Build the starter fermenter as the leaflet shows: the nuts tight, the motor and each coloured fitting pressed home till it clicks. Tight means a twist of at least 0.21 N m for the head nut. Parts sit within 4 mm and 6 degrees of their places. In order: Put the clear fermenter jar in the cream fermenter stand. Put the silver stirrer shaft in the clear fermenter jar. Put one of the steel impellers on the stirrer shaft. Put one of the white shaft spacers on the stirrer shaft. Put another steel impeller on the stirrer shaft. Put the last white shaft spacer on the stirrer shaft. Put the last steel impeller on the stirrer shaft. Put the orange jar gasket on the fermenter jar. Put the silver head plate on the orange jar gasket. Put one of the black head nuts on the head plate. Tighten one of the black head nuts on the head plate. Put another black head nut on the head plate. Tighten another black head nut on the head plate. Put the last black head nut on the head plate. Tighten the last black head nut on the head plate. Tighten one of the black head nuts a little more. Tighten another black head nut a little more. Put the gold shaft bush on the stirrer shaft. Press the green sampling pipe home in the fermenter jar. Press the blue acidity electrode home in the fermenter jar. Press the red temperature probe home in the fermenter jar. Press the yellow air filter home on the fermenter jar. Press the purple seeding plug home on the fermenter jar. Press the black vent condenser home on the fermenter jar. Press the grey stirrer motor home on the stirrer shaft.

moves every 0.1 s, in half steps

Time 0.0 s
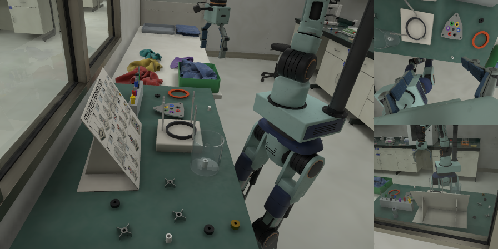C530 R532574533500600500457500590138e614482513

hold
R500494500
R500482500e500482500
R500468500e498464499
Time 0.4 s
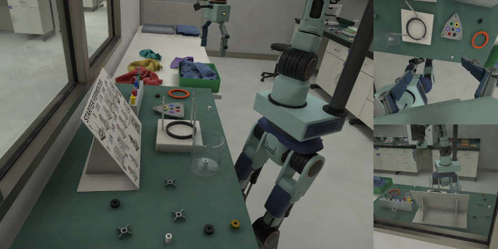C530 R532571533500600500457500590138e615481514

R500466500e498460499
R500476500e500472500
hold
hold
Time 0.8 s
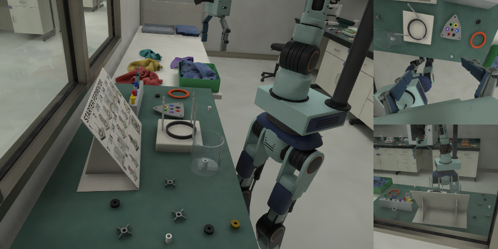C530 R532567533500600500457500590138e614474513

hold
R500498500
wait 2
R494500491
R484500471502498501500
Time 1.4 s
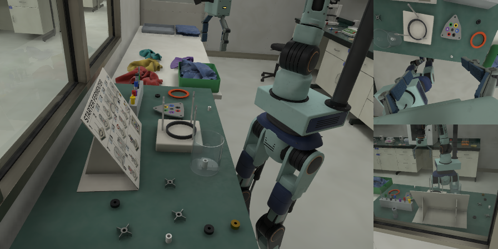C530 R531567532500600500457500590138e614475513

R471498445503494502500
R462500416505492503500
R457502388505492506500
R459508361504490505500
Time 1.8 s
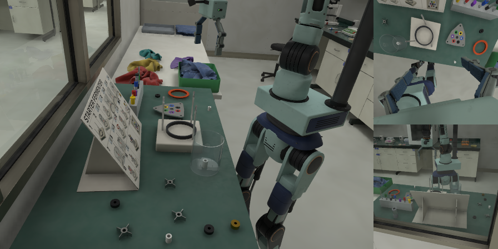C530 R524567515497600503453496588138e610474509

R468514338503486507500
R484522319501486506500
R509530308499484504500
R532538307496484502500
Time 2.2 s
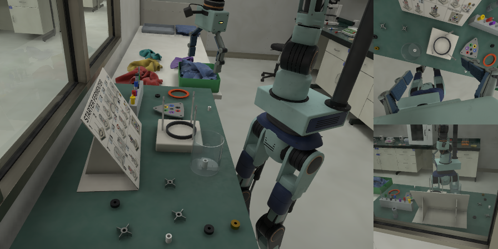C530 R520572477493600506444492582138e603473500

R557544310496484499500
R576546324494486498500
R593546342493486495500
R602544367493488493500
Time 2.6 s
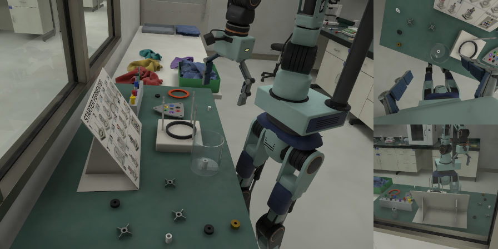C530 R535582439494600503435494576138e599473488

R601540393493490493500e492504470
R590534419495492494500e492504480
R575526440495494494500
R555518461496496495500
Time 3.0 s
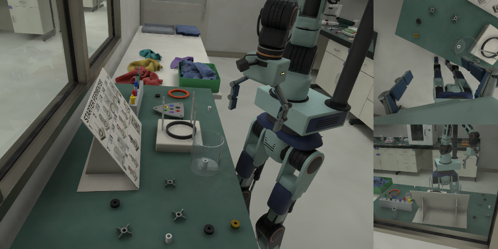C530 R555590420498600501431498572138e598474481

R527508483498498496500
hold
hold
hold
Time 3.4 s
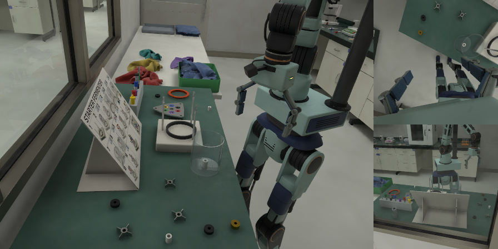C530 R558591417500600500430500571138e598474481

hold
R523512499498496499500
R546528501497492500500
R555540505499488502500
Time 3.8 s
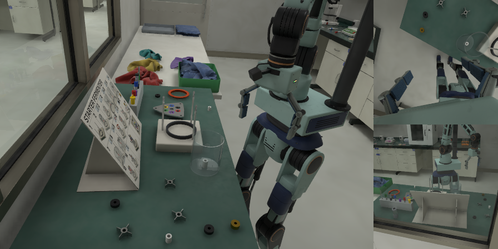C530 R563594417500600499428501569138e598474481

R548544505500488500500
R530542502
R513534502
R503518502
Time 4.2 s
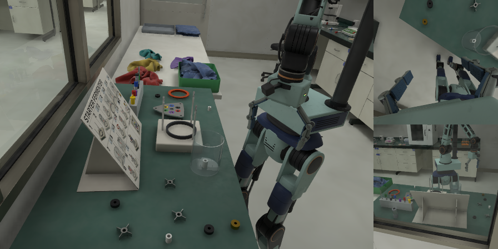C530 R570602418500600499424500565138e598475478

hold
R500500500
hold
hold
B500497495
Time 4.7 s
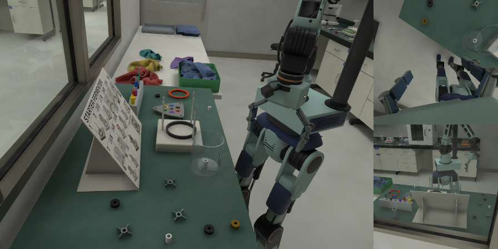C530 R570603418500600499424501565138e598475478

B500491487
B501484477
B501479468
B501474461
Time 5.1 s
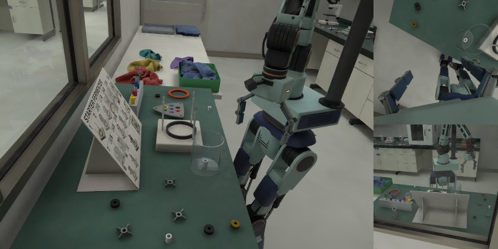C530 R560603428500600499430501571138e594475484

B501470456
B501467452
B500466448
B500465447
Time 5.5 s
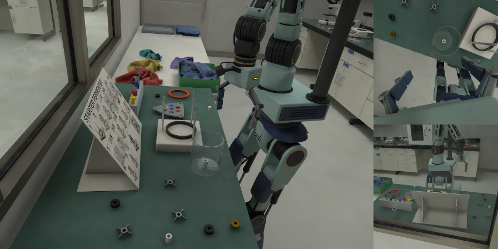C530 R544603450500600499441501581138e586475500

B501467450
B501468453
B500471457
B500475463
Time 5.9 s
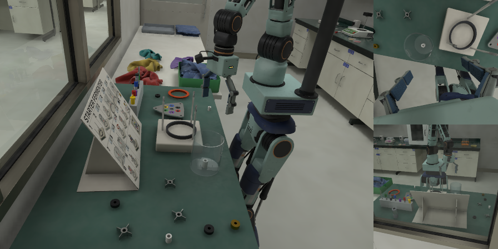C530 R533603473500600499453501588138e581475517

B501481470
B501487479
B500492488
hold
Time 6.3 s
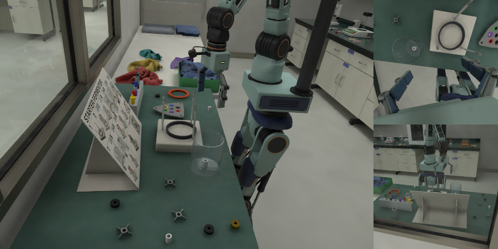C530 R529603482500600499458501591138e579475525

hold
hold
hold
hold
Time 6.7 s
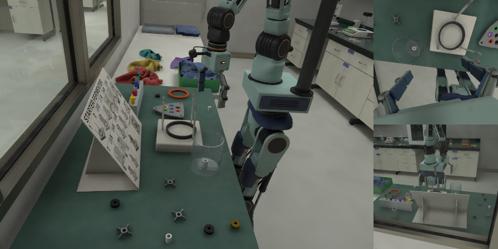C530 R529603481500600499458501591138e579475525

R500492476
R500486448
R499498426
R498514413501500498500
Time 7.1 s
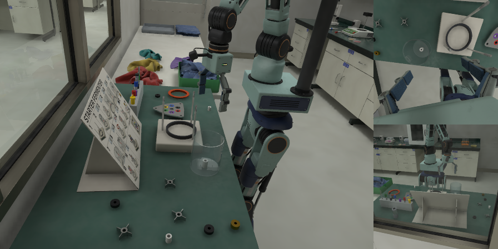C530 R529602469500600500458500591138e576476521

R494528412
R493538417
R495550435
R497558456
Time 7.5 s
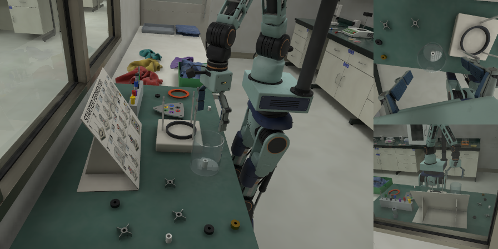C530 R528611453501600501458500591138e567482507

R497552476
R498540489
R500522497
hold
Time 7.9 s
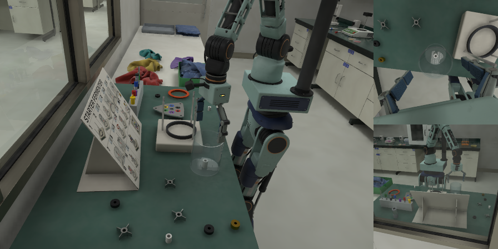C530 R527619451501600500458500591138e563486501

hold
hold
R503518500
R503538500
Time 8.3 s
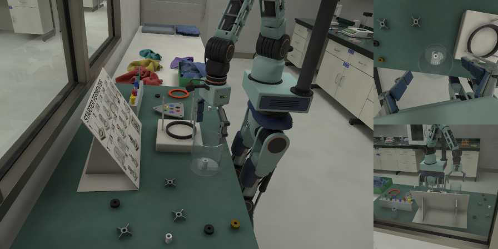C530 R528621451500600500458500591138e562487501

R500548500
R499548502
R499542502499500502500
R500536500
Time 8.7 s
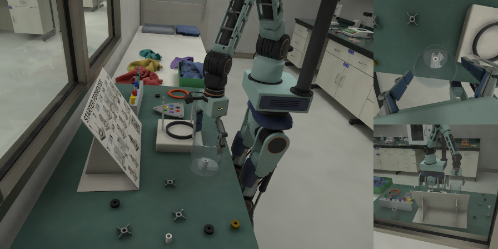C530 R528631451500600500458500591138e558491496

R501526498
R501516498
hold
hold
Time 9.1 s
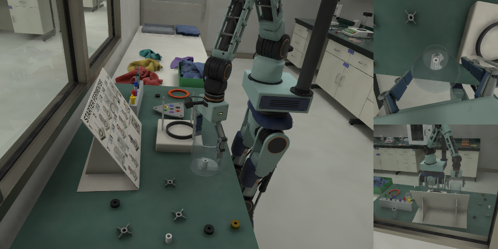C530 R528634451500600499458500591138e557493494

R500500500500500500460
R500500500500500500460
R500500500500500500460
R500500500500500500465
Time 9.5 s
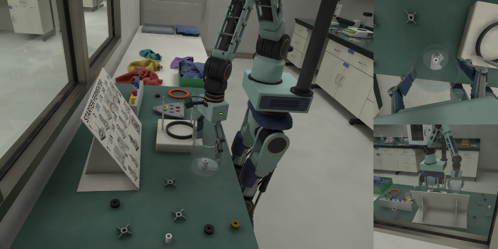C530 R528634451500600499458500591112e557493494

hold
hold
hold
hold
R500478500
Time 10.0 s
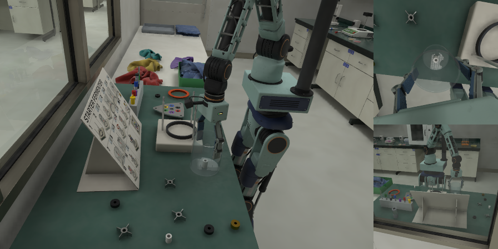C530 R528634451500600499458500591109e557493494

R503450500
R503422500500502500500
R500406503500506500500
R495396507500508500500
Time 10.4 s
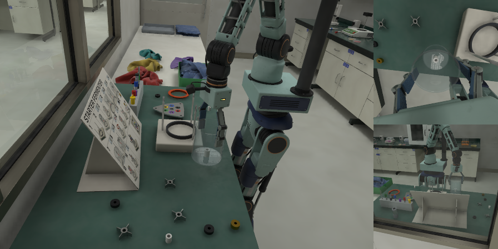C530 R528619451500600499460500592109e563486501

R491396513500508500500
R488396516500508500500
R489398519500508500500
R485402528501508498500
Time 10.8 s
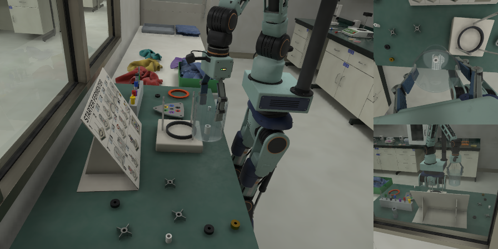C530 R526597454500600499465501594109e572479513

R479406539503508500500
R473418552502506501500
R466430564500506500500
R458454580500508500500
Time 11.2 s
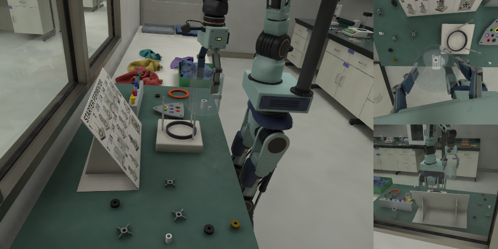C530 R521579465500600499470500595109e579475523

R451480590500508500500
R452498596501508498500
R456506596503508500500
R457516592502508501500
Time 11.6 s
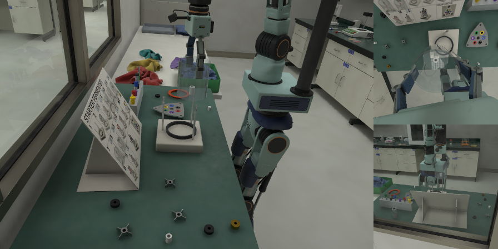C530 R510577486500600499476501597109e580474528

R462530581502508501500
R474550543
R487568511
R497574498
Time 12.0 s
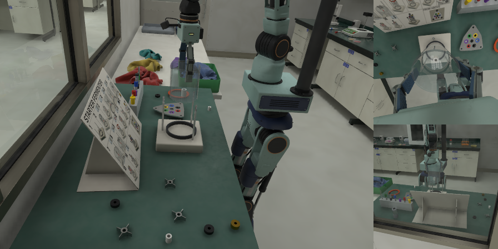C530 R505587497500600500480500598109e575475527

R501572498
R503568500
R501566496
R499566494
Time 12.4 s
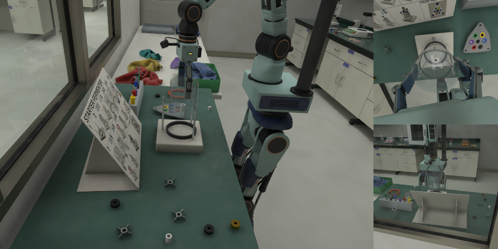C530 R505603496500600500479500598109e567478523

R500566497
R500554500e470516476
R502540501
R502520501
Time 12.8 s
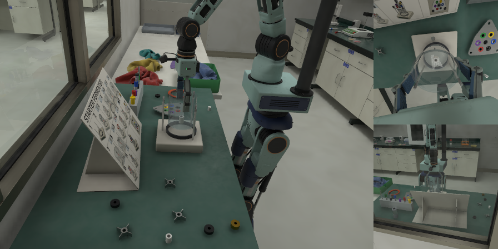C530 R504616496500600500479500598109e560481518

R502506501
hold
hold
R502508501
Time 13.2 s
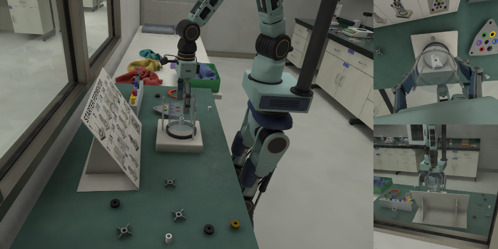C530 R505617496500600500479500598109e559482518

R503518502
R503522502
R502516501
R500512500
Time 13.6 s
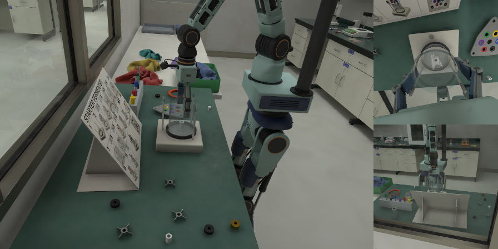C530 R505621496500600500479500598109e557483517

R500510500
R500512500
R500512500
hold
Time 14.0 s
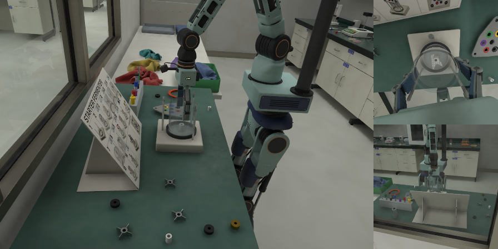C530 R505624496500600500479500598109e555484516

hold
R499502502500500500515
hold
hold
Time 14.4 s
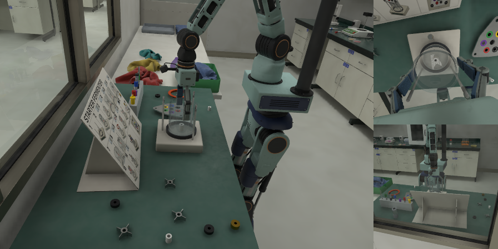C530 R505624497500600500479500598124e555484516

hold
hold
hold
R501476498
R501452498
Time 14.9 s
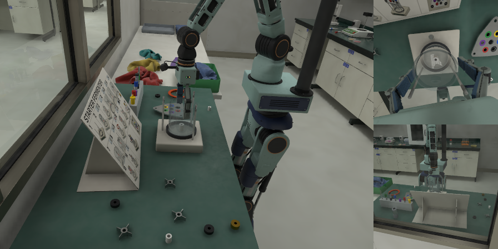C530 R505621496500600500479500598124e556484516

R502432501
R501426506
R495424511
R486430520500502500460
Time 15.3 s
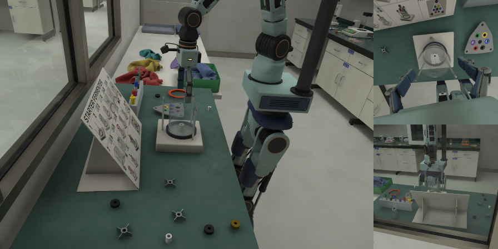C530 R504605498499600499480500598124e566478522

R468450548500502500460
R453474580501502498460
R446492597501502498460
R445500598500502500460
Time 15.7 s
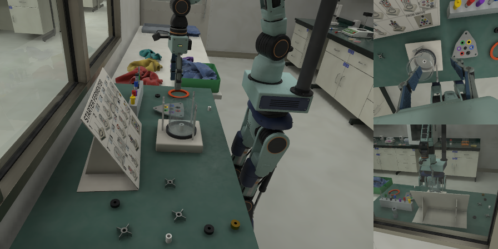C530 R494599515500600499481500598082e566478527

R446502599500502500460
R448504601502502501460
R448502598502502501469
R449502592
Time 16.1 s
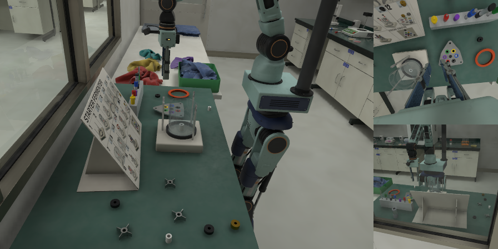C530 R483600537500600499482501598030e557481531

R447502592502502501500
R444504593502504501500
R444504593
R444506593
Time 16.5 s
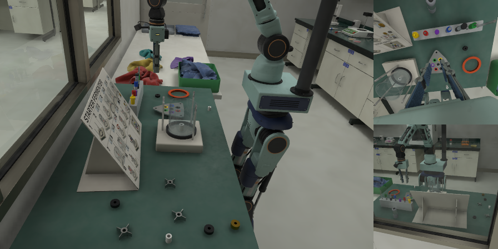C530 R471601557500600499484501599030e546486537

R446504594502502501500
R448504593
R447504595500502503500e450544536
R448504593500502503500
